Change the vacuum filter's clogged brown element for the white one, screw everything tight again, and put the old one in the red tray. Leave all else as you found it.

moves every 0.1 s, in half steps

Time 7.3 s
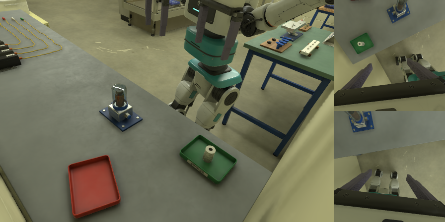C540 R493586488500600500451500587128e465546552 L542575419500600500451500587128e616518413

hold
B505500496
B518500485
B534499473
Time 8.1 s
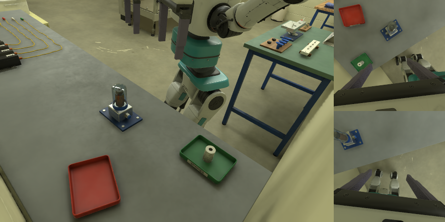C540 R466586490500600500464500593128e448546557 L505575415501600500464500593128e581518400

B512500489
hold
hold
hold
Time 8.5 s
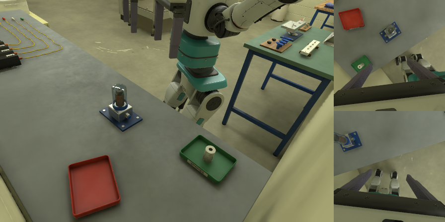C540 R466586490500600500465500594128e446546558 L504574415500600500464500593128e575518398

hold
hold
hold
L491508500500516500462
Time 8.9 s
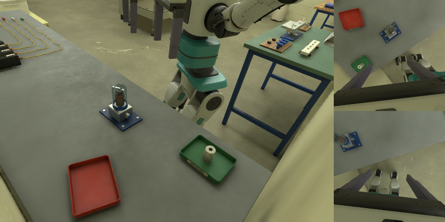C540 R465586490500600500465500594128e446546558 L503575415500600500466500594128e576518398

L477518496500536500500
L460530494500562500500
L448540491500586500500
L442546493500596500500
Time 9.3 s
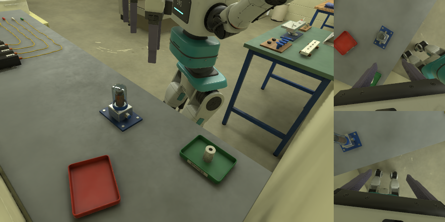C540 R465586490500600500465500594128e446546558 L494582413501600500518500598090e568519396

L441550495499598502500
L438548493501600503500
L436544492501600503500
L436546492501600503500
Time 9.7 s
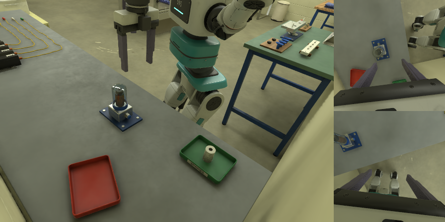C540 R465586490500600500465500594128e446546558 L480592411501600500580499560090e554522395

L439548491499600502500
L441550490499600502500
L449550490501600503500
L459554491501600503500
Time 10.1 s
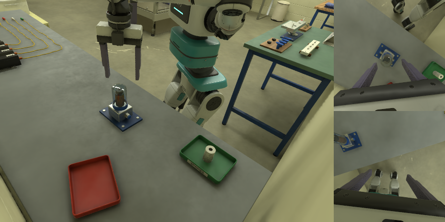C540 R465586490500600500465500594128e446546558 L468604409501600501599499488090e542527394

L473558494501600503500
L485564498499600502500
L491568500499600502500
L498570499501598503500e493524492
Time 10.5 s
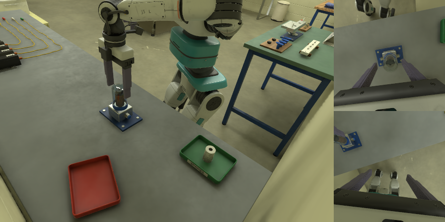C540 R465586490500600500465500594128e446546558 L465618409501600500564500423090e537535393

L503566499501592503500
L503548499499572502500
L501528498500548500500
L498512499500524500500
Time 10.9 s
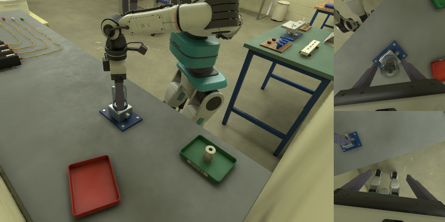C540 R465586490500600500465500594128e446546558 L465627409500600500521500402090e535539391

hold
L500500500
hold
hold
L504498497
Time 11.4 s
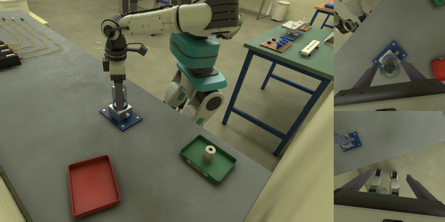C540 R465586490500600500465500594128e446546558 L465627409500600500520500402090e535539391

L505496496500500500460
L504498497500500500460
L500500500500500500460
hold
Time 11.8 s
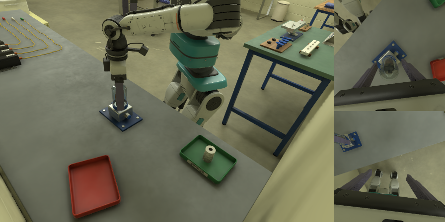C540 R465586490500600500465500594128e446546558 L466627408500600500520500402077e536539391

L500500500500500500460
L500500500500500500475
hold
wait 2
L501498498500492500500
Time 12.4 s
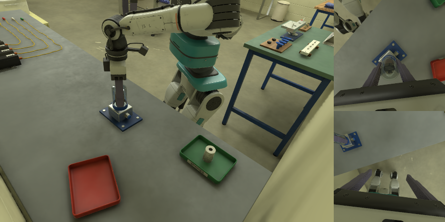C540 R465586490500600500465500594128e446546558 L466627409500600500520500402054e536539391

L501498498500480500500
L501498498500464500500
L501498498500446500500
L499498497500418500500
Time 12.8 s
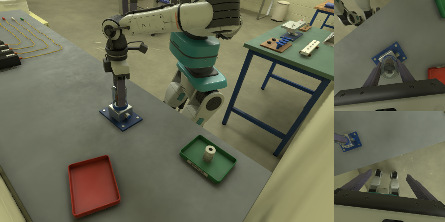C540 R465586490500600500465500594128e446546558 L466627409500600500543500410054e536538391

L499496497500392500500
L499496497500380500500
L499496497500378500500
L500496496500380500500
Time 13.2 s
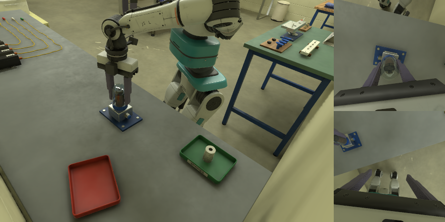C540 R465586490500600500465500594128e446546558 L466627408500600500596500472054e535535393

L500496496500380500500
L500496496500378500500
L500496496500378500500
L500496496500380500500
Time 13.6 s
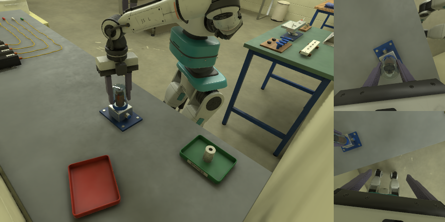C540 R465586490500600500465500594128e446546558 L466627408500600500581500558054e534530396

L500496496500380500500
L500496496500380500500e501496503
L500496496500380500500
L502496497500378500500e504502497
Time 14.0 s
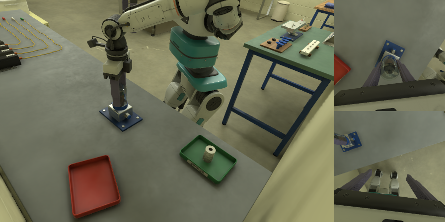C540 R465586490500600500465500594128e446546558 L466627409500600500506500600054e533528397

L502496497500378500500
L502496497500380500500e504500497
L502496497500380500500e504502497
L502496497500380500500e504502497
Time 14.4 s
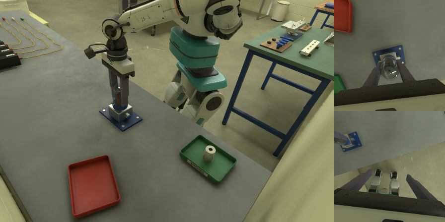C540 R465586490500600500465500594128e446546558 L466627409500600500425500567054e534528397

L501496498500380500500e503500499
L502496497500380500500e501500498
L502496497500380500500e500498500
L502496497500378500500e501500498
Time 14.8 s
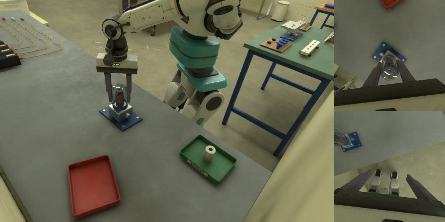C540 R465586490500600500465500594128e446546558 L466627409500600500400500495054e534528397

L502496497500386500514
L502498497500430500512
L502498497500474500500
hold
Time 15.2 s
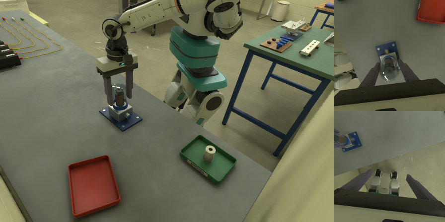C540 R465586490500600500465500594128e446546558 L466626408500600500424500435066e534527398

hold
hold
hold
hold
L499498502500546500500
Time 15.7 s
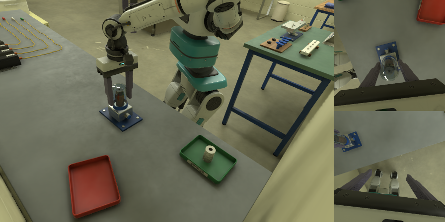C540 R465586490500600500465500594128e446546558 L466626408500600500424500435066e534527398

L499498502500592500500
L499500502500608500500
L500500500500608500500
L500500500500610500500
